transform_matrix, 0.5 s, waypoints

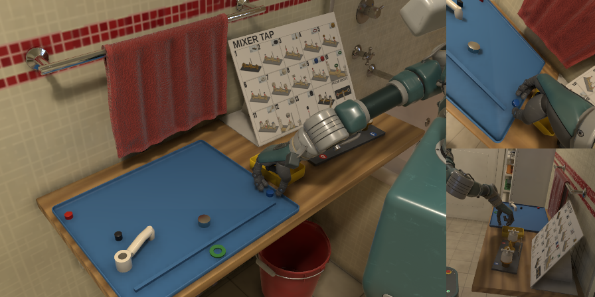R 420 -232 27, 0 0 -100, 100 0 0, 28, tips 15 25 124, 24 69 126, 6 68 125, -10 40 66, -21 39 60. Base. Camera 49 486 698, 48 -67 -57, -81 -58 1
matrix: 0.004 1.000 0.002 0.420 1.000 -0.004 -0.001 -0.232 -0.001 0.002 -1.000 0.027; gripper: 0.028; thumb: 0.015 0.025 0.124; index: 0.024 0.069 0.126; middle: 0.006 0.068 0.125; ring: -0.010 0.040 0.066; little: -0.021 0.039 0.060
base: 0.000 0.000 0.000

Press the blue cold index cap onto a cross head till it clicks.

matrix: 0.016 1.000 0.000 0.421 1.000 -0.016 -0.003 -0.232 -0.003 0.000 -1.000 0.019; thumb: 0.015 0.026 0.124; index: 0.024 0.068 0.126; middle: 0.006 0.067 0.125
